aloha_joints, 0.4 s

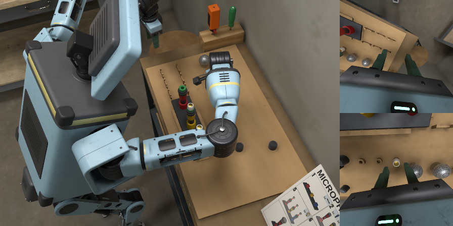R joints 116 23 -89 87 89 -91 64, 545 -93 79, 0 -1 -100, 1 100 -1, 41. L joints 149 46 -105 118 -66 88 -113, 421 198 209, 0 0 -100, 1 100 0, 50. Torso joints 405. Base. Camera 23 -818 1291, 22 52 -83, 88 -48 -6
[2.607, 0.808, -1.835, 2.053, -1.160, 1.537, -1.970, 0.45, 2.029, 0.400, -1.559, 1.512, 1.558, -1.584, 1.118, 0.38, 0.405, 0.000, 0.000, 0.000]

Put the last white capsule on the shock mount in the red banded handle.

[2.607, 0.808, -1.835, 2.053, -1.160, 1.537, -1.970, 0.45, 1.978, 0.401, -1.577, 1.509, 1.513, -1.544, 1.116, 0.38, 0.405, 0.000, 0.000, 0.000]
